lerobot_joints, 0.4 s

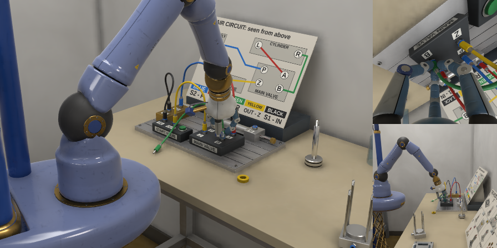R joints 0 36 23 111 -9 15 -20, 537 209 73, 27 28 -92, 65 66 38, 8, tips 0 -11 145, 11 7 145, -10 6 146. Torso joints 581. Base. Camera -268 -1024 731, 44 80 -40, 87 -48 0
{"j1.pos": -0.5, "j2.pos": 36.2, "j3.pos": 22.8, "j4.pos": 111.1, "j5.pos": -9.4, "j6.pos": 15.1, "j7.pos": -20.0, "grip.pos": 6, "thumb_x.pos": 0.0, "thumb_y.pos": -11.2, "thumb_z.pos": 145.2, "index_x.pos": 11.1, "index_y.pos": 7.2, "index_z.pos": 145.3, "middle_x.pos": -10.2, "middle_y.pos": 6.0, "middle_z.pos": 146.1, "t1.pos": 581.0, "forward.pos": 0.0, "left.pos": 0.0, "turn_left.pos": 0.0}

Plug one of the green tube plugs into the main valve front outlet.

{"j1.pos": -0.1, "j2.pos": 36.1, "j3.pos": 23.1, "j4.pos": 111.3, "j5.pos": -9.3, "j6.pos": 15.3, "j7.pos": -20.2, "grip.pos": 10, "thumb_x.pos": 0.0, "thumb_y.pos": -15.2, "thumb_z.pos": 144.8, "index_x.pos": 13.9, "index_y.pos": 8.8, "index_z.pos": 144.9, "middle_x.pos": -13.9, "middle_y.pos": 6.5, "middle_z.pos": 145.9, "t1.pos": 580.5, "forward.pos": -0.1, "left.pos": 0.1, "turn_left.pos": 0.0}
